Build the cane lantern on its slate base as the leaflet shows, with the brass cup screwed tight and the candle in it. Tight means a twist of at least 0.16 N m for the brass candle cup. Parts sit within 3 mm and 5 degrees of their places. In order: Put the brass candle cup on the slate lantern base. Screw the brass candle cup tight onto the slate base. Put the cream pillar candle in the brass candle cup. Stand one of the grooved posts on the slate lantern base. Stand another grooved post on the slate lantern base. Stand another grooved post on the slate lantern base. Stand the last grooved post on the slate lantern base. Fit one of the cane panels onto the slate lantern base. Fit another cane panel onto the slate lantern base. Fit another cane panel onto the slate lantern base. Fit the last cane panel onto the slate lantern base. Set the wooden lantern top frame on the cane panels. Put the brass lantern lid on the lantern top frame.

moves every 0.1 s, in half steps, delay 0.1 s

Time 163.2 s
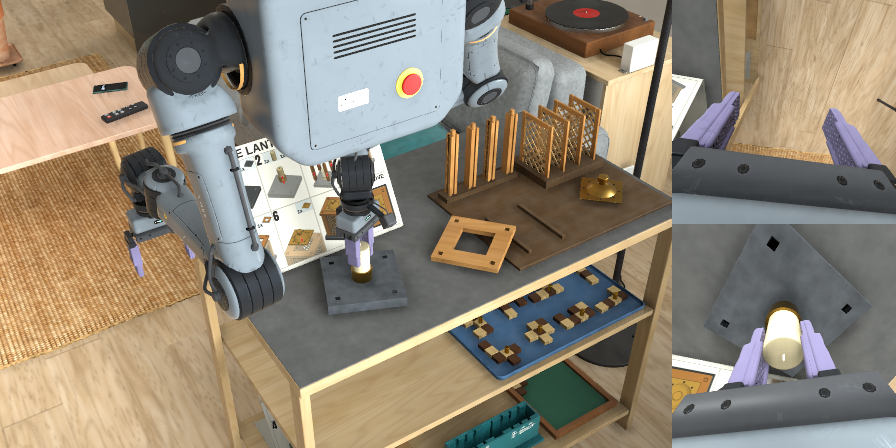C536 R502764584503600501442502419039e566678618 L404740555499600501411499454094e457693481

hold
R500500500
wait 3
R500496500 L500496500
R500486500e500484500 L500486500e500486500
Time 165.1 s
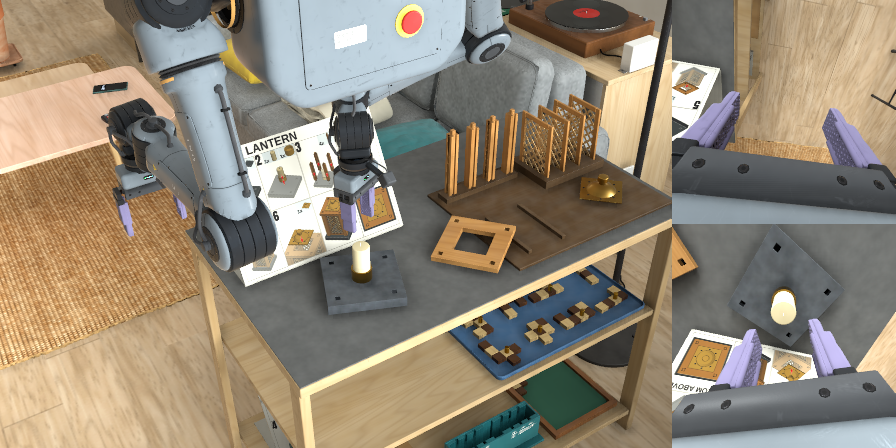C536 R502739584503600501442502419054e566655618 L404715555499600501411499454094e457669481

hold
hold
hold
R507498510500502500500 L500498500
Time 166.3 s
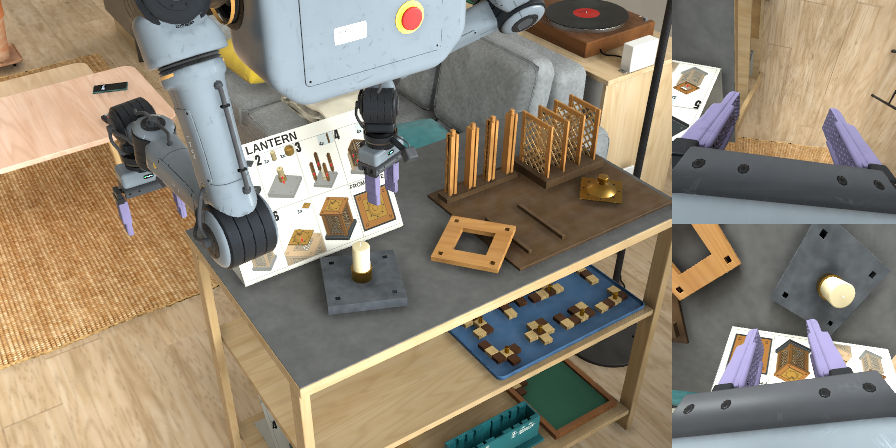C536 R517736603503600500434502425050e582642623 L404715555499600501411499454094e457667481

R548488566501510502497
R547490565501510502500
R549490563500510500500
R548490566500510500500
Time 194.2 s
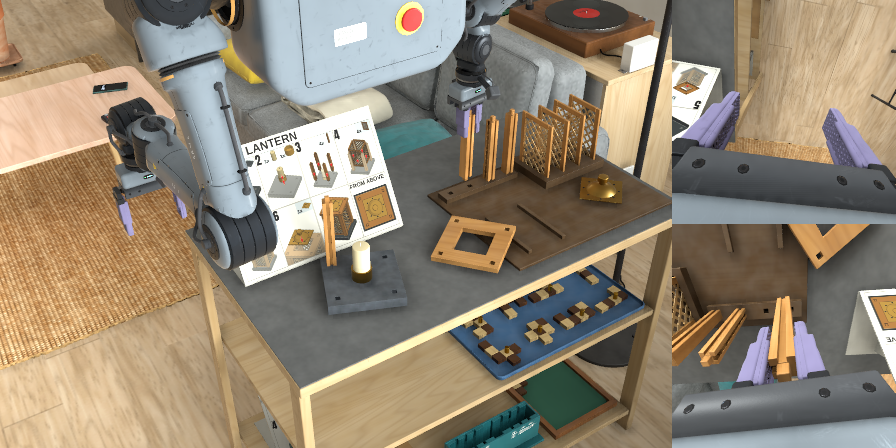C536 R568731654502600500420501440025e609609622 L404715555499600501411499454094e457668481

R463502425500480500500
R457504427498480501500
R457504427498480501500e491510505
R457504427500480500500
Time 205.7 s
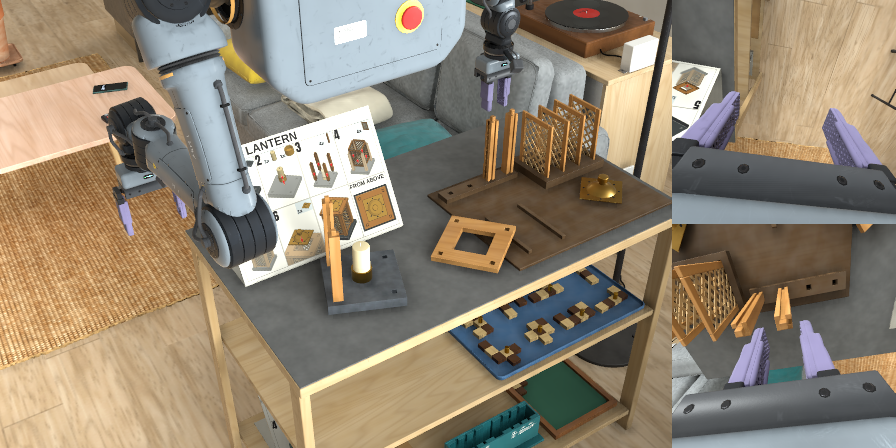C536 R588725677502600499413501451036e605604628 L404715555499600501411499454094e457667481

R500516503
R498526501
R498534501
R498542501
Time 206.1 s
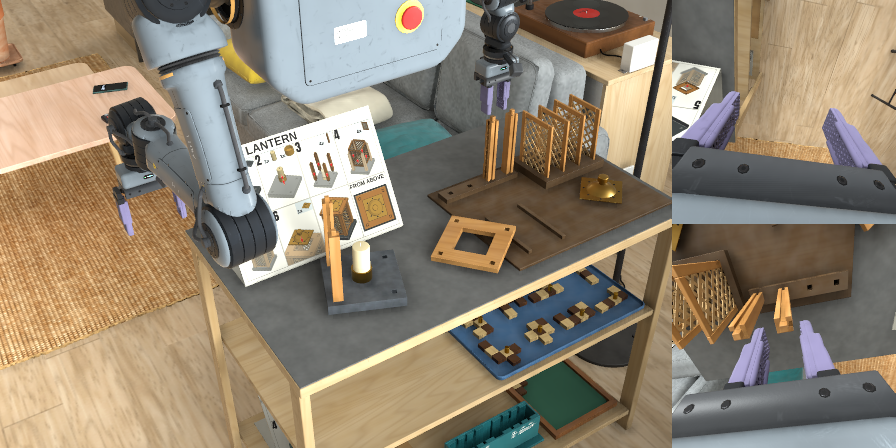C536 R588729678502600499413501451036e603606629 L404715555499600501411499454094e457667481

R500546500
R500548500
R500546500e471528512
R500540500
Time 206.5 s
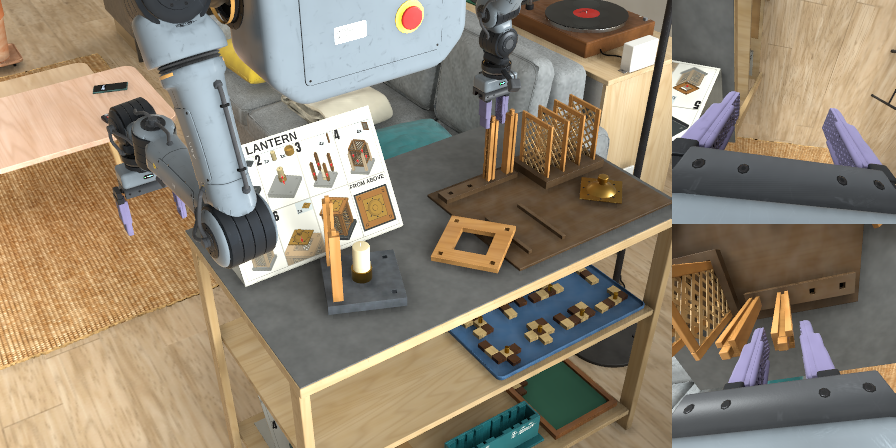C536 R587739678502600499413501451036e598613631 L404715555499600501411499454094e457667481

R501534502
R502524499
R500514500
hold
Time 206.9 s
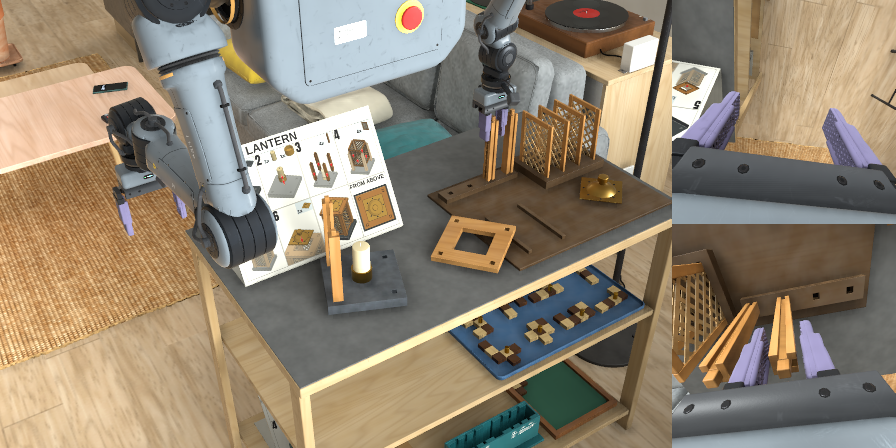C536 R588746678502600499413501451036e593618632 L404715555498600501411499454094e457667481

hold
R500500500500500500464
hold
hold
hold
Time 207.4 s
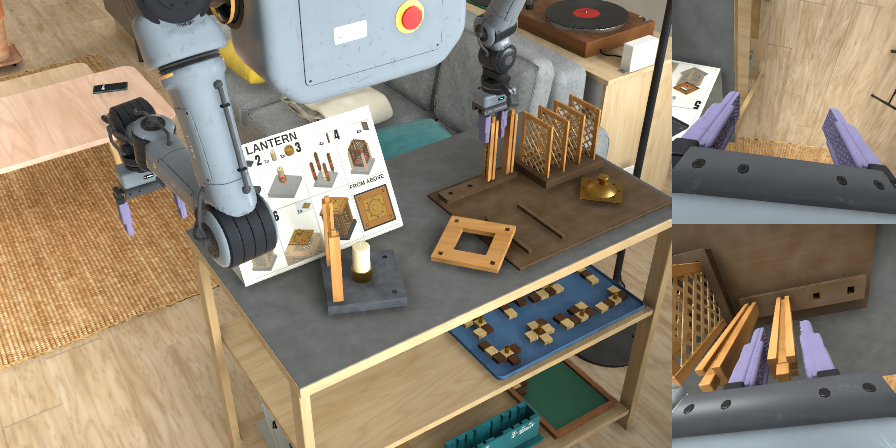C536 R587747678501600499413501451036e593619632 L404715555499600501411499454094e457667481

hold
hold
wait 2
R500488500
R500474500
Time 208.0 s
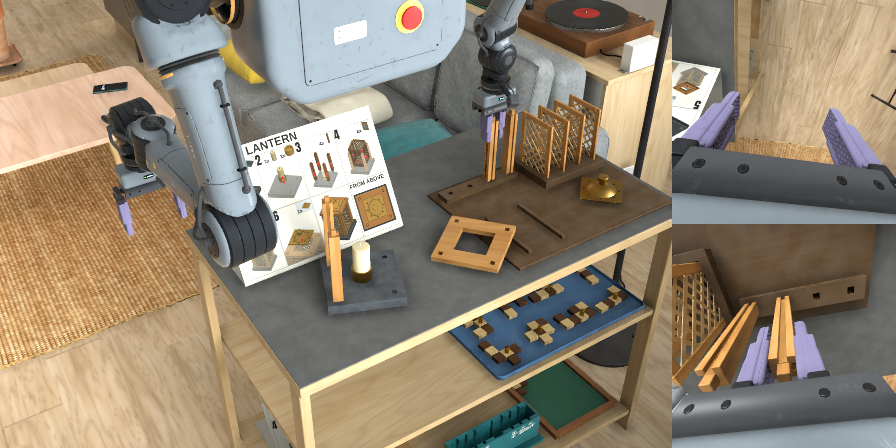C536 R587747678502600499413501451025e593619632 L404715555499600501411499454094e457667481

R500456503
R496442498
R491442485
R481454469500504500500
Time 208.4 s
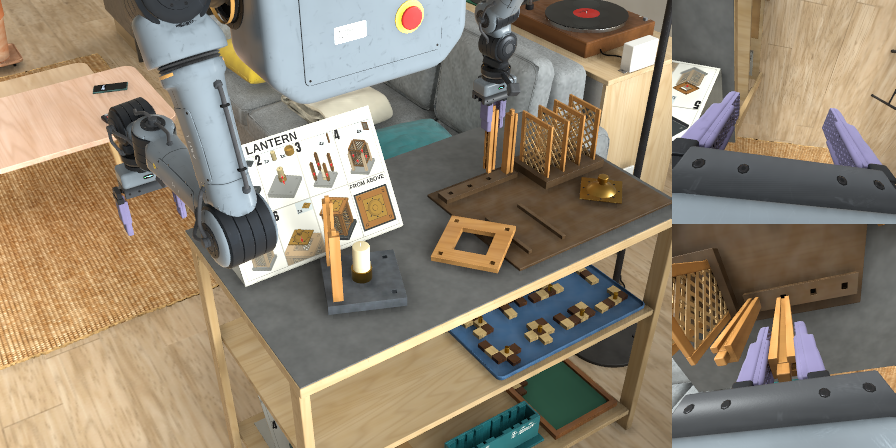C536 R587738678502600500413501451025e598612631 L404715555499600501411499454094e457667481

R469472450500508500500
R462486434500508500500
R458494426498508501500
R457496427498508501500
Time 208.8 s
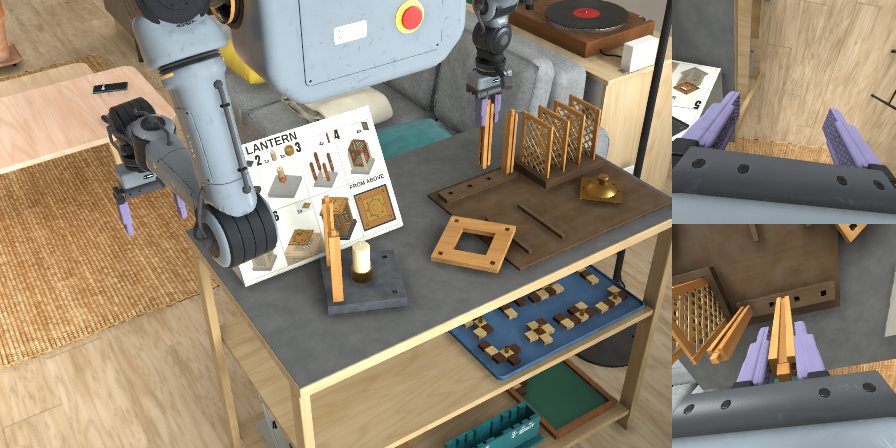C536 R581731667502600500411502455025e606606626 L404715555499600501411499454094e457667481

R453496433500508500500
R447500435500510500500e500498500
R443504438498510501500
R441504442498508501500
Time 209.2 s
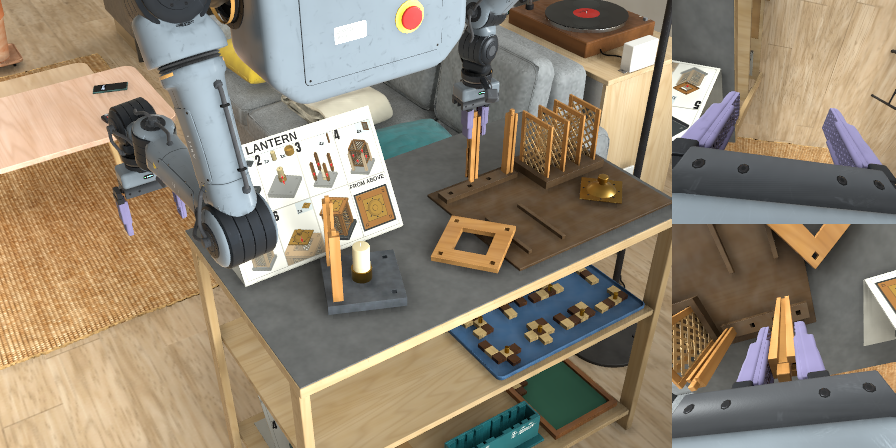C536 R571730652502600500408502462025e609604624 L404715555499600501411499454094e457667481

R441504442500508500500
R439504441500508500500
R441506442498508501500
R441506442498510501500e472522519
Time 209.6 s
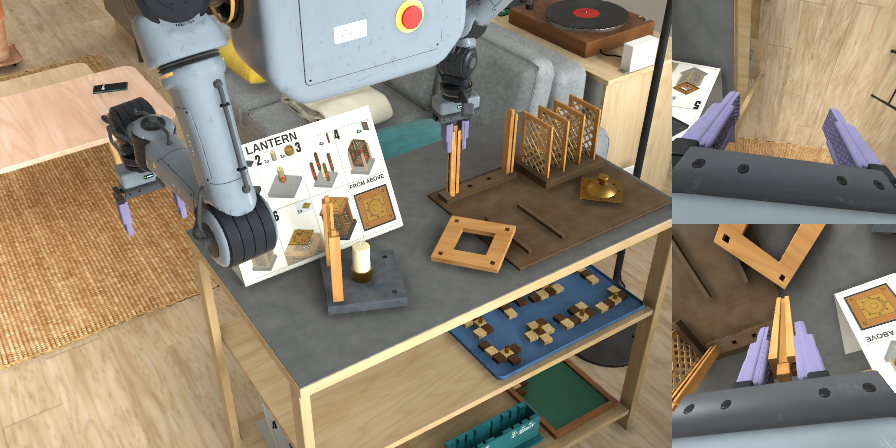C536 R557731639502600499405501468025e606608625 L404715555499600501411499454094e457667481

R441504442500510500500
R441504442500508500500
R441506439500508500500
R441506439500510500500
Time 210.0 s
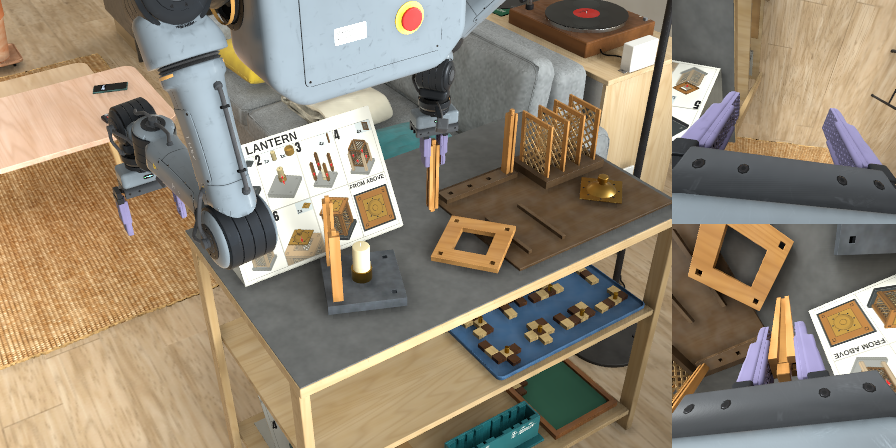C536 R544732626501600499403501475025e600613629 L404715555498600501411499454094e457668481

R441506442500510500500
R439508443500508500500e445540517
R439516446500508500500
R438522449500508500500
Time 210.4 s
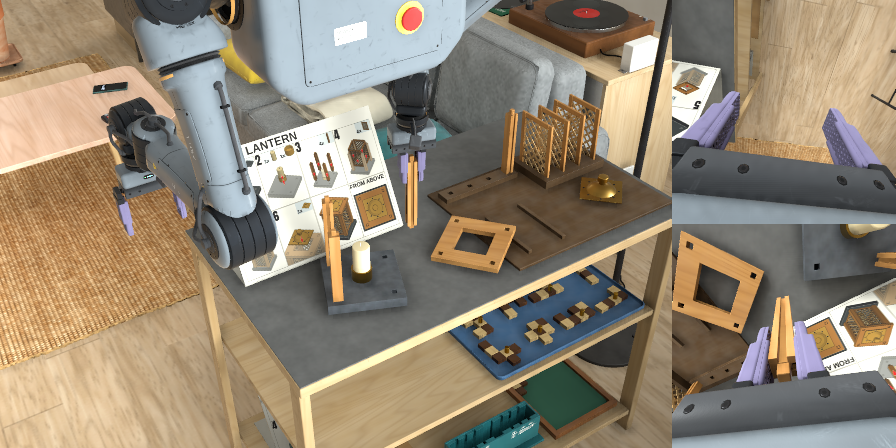C536 R531734612501600499402501482025e589622633 L404715555499600501411499454094e457668481

R446522456498508501500
R456520466498506501500
R472514476500504500500
R483508485
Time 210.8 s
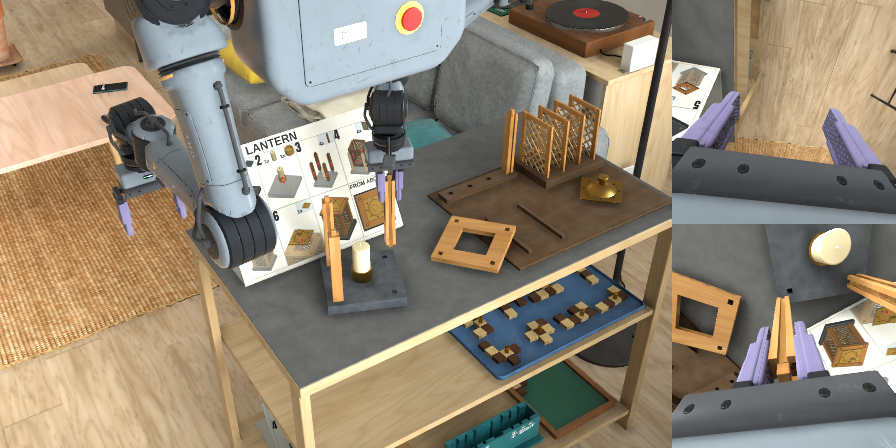C536 R519739603501600498401501487025e577632633 L404715555498600501411499454094e457668481

R492502493e485502504
hold
hold
hold
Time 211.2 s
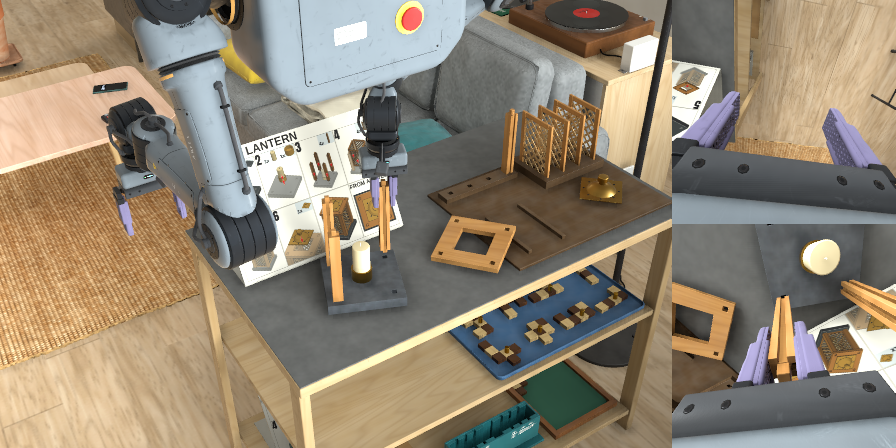C536 R516740601501600499401501488025e574634633 L404715555499600501411499454094e457667481

hold
R500502500
R502506499
R500506497
R502506499
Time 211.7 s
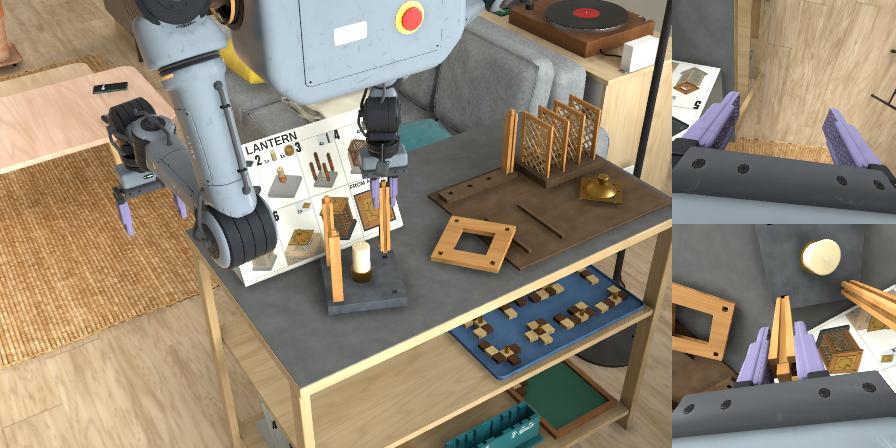C536 R517741600501600499401501488025e574634633 L404715555499600501411499454094e457667481

R500506500
R500504500
R500504500
R500504500
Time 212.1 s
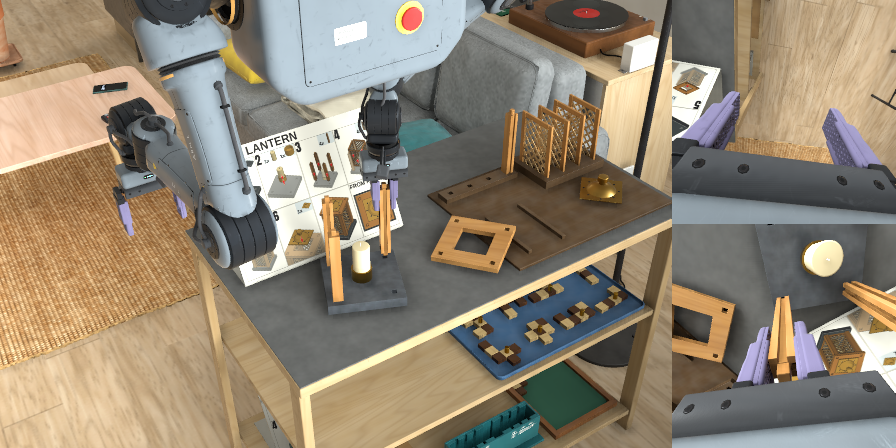C536 R517742600501600499401501488025e574635633 L404715555499600501411499454094e457667481

R500504500
R500504500
R502504499
R500504500
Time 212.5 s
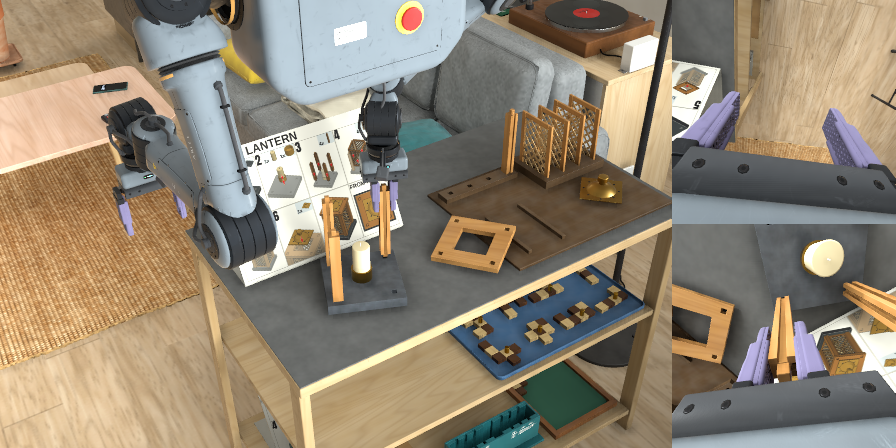C536 R517743600501600499401501488025e574635632 L404715555499600501411499454094e457667481

R500504500
R500504500
R500504500
R500504500
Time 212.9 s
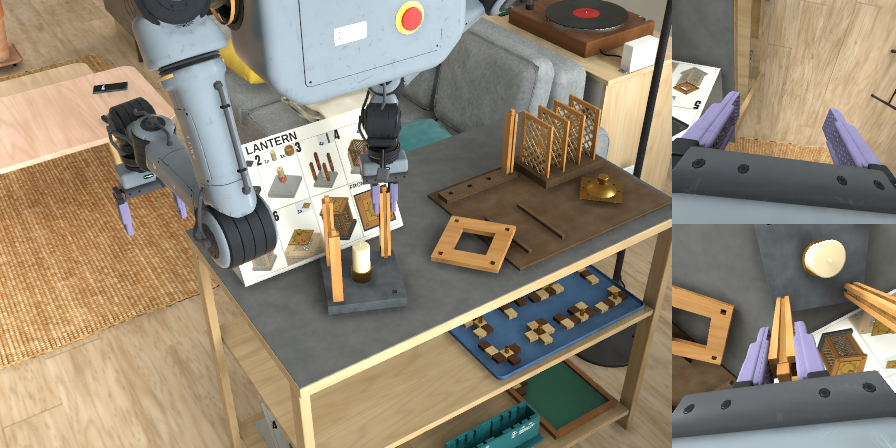C536 R517744600501600499401501488025e574635632 L404715555499600501411499454094e457667481

R502504499
R502504499
R500504500
R500504500499502498500
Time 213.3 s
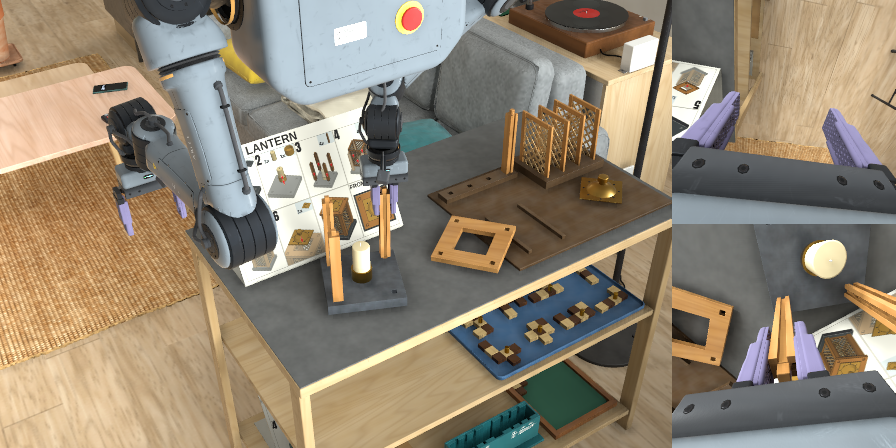C536 R517745600501600499401501488025e574636632 L404715555499600501411499454094e457667481

R500504500
R502506499
R502506499
R500504500
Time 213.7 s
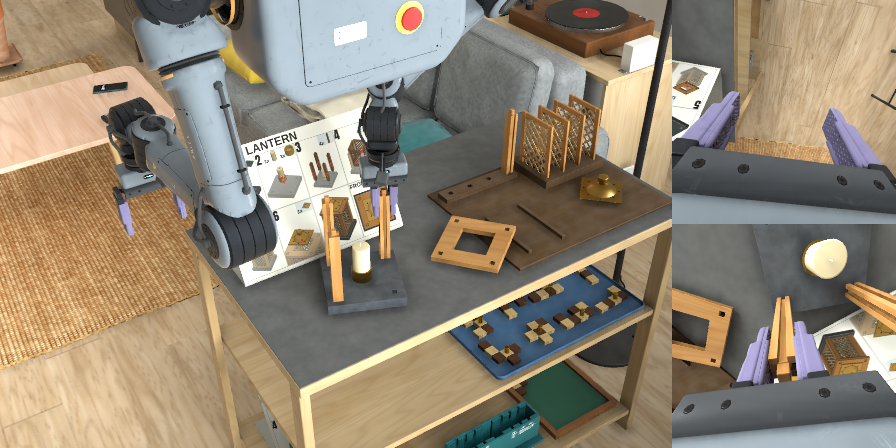C536 R516746600501600499401501489025e573636632 L404715555499600501411499454094e457667481

R500504500
R500504500
R503506500
R503508500
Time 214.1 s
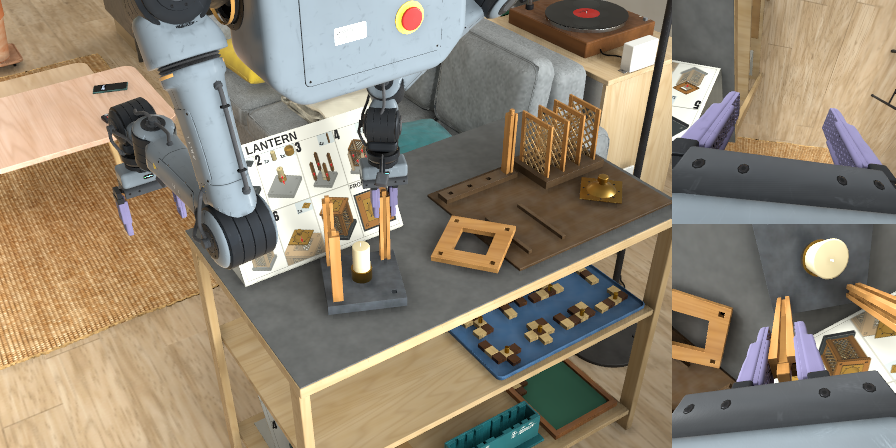C536 R516746600501600499401501489025e573637632 L404715555499600501411499454094e457667481

R500500500
hold
hold
hold
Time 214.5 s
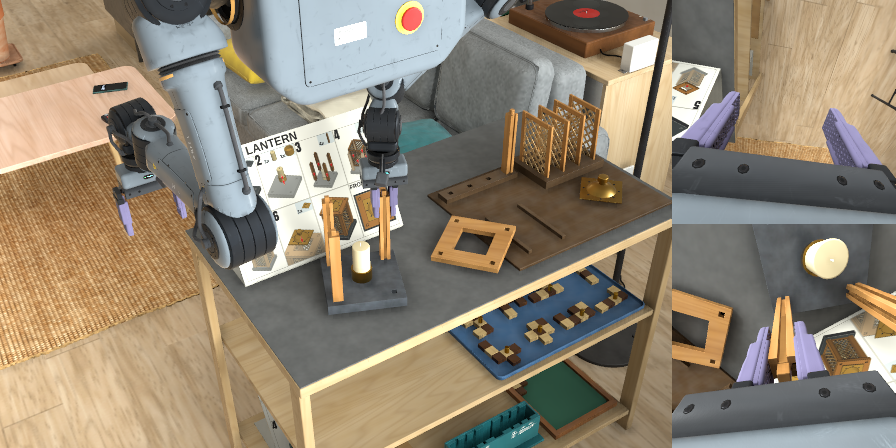C536 R516746600501600498401501489025e573637631 L404715555499600501411499454094e457668481

hold
hold
R502500499500500500515
R503500500500500500514
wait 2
R500500500
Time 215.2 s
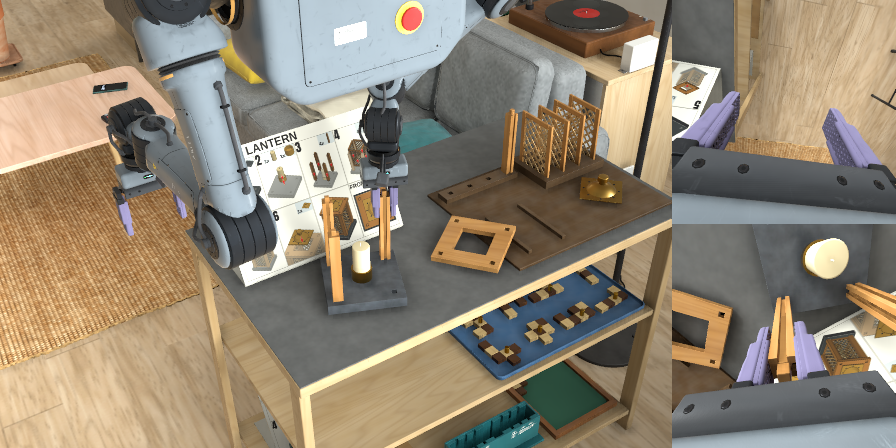C536 R517746600501600498401501489030e574636631 L404715555499600501411499454094e457667481

hold
hold
hold
hold
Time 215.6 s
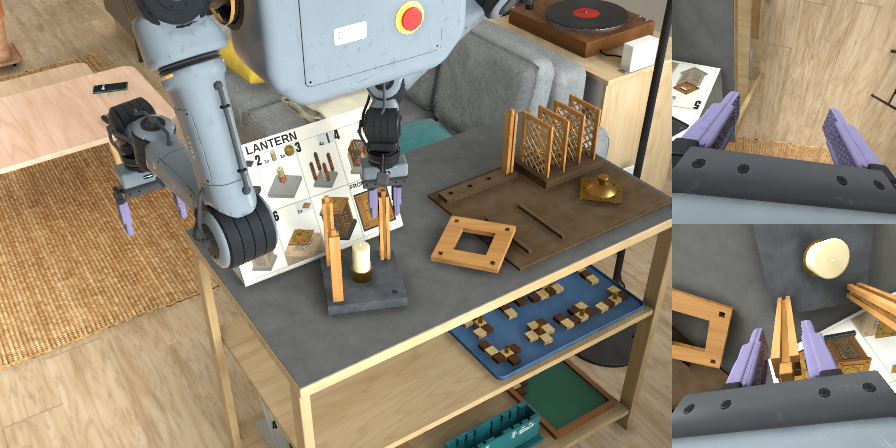C536 R517746600501600498401501489039e574637631 L404715555499600501411499454094e457667481

hold
hold
R500488500
R500474500
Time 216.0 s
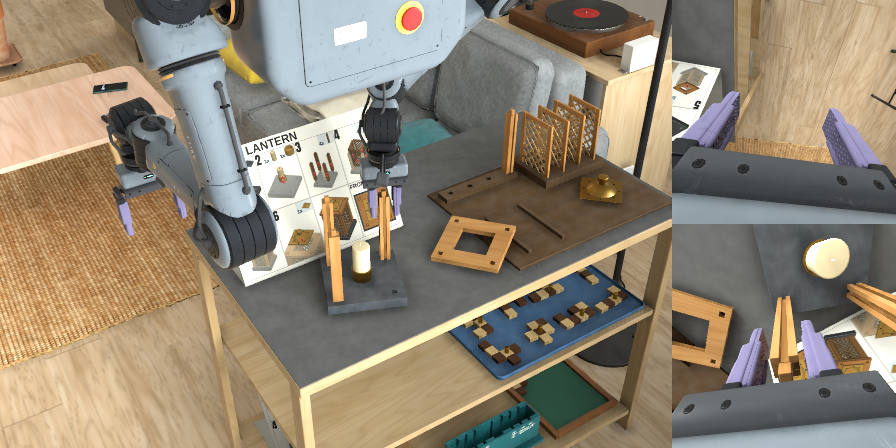C536 R517746600501600498401501489039e573637631 L404715555499600501411499454094e457667481

R501458502
R500444500
R500442500
R500448500e518496494
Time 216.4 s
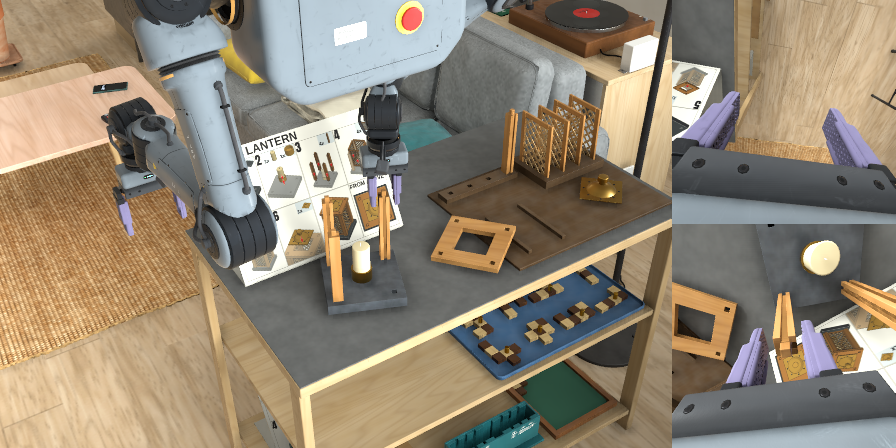C536 R517737600501600499401501489039e576633633 L404715555499600501411499454094e457667481

R498452501e537524466
R514458512500498500500e549518462
R535468529502494499500
R547480547502492499500
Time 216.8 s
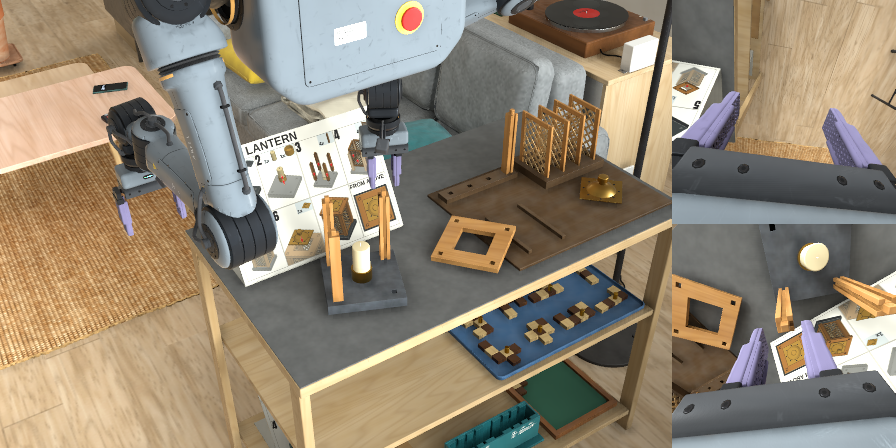C536 R518726601501600498401501488039e584635628 L404715554499600501411499454094e457668481

R554492554500492500500
R559498558500492500500
R562500561500490500503
R560500562500490500500
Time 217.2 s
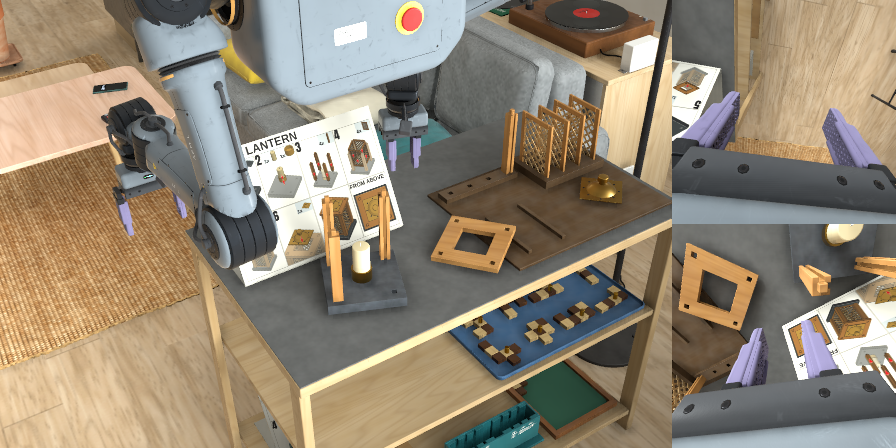C536 R529723613501600499402501482039e596625627 L404715555499600501411499454094e457668481

R561500559500490500500
R559500561500490500500
R559500561500492500496
R561500559500492500500
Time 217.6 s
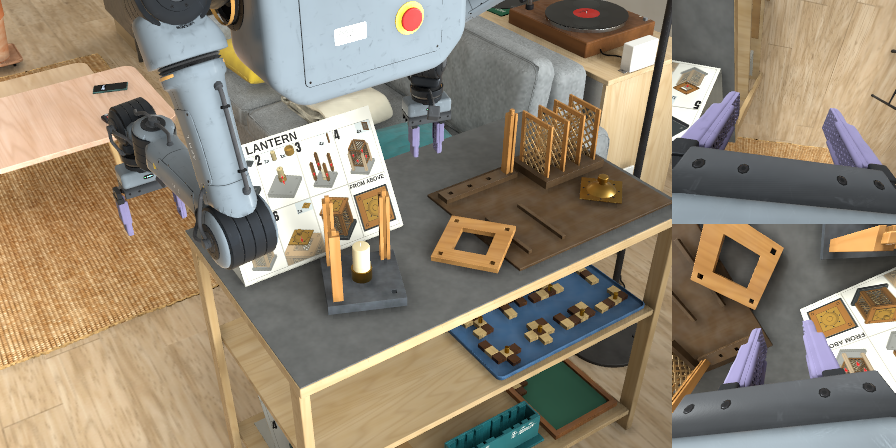C536 R543723626502600499403501474042e606615623 L404715555499600501411499454094e457668481

R561498559500490500500
R559498561500490500505
R561500559500492500500
R559500558500492500500
